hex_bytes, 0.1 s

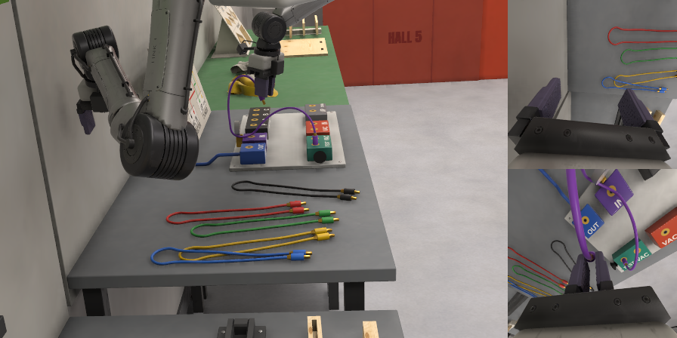R -1 452 1795, -13 99 5, 61 4 79, 13. L -314 390 1343, 2 97 24, 99 1 -14, 94. Base. Camera 665, -2 35 94, 100 6 0

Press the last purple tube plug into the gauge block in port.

89D8958CA7F09187CEFFB800800800800800800000800800800
